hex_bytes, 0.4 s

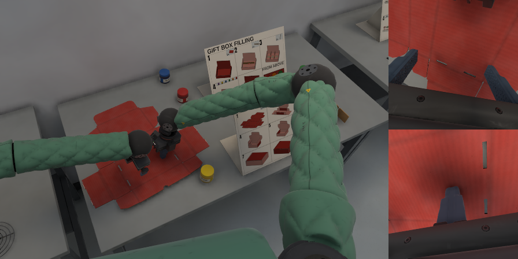R -93 1062 671, -17 98 -12, 79 21 58, 0. L -189 987 602, -20 94 29, 54 35 -77, 110. Base. Camera 1076, 3 80 61, 100 -4 0

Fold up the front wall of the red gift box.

800800800800800800FFF8098567D7800800800000800800800
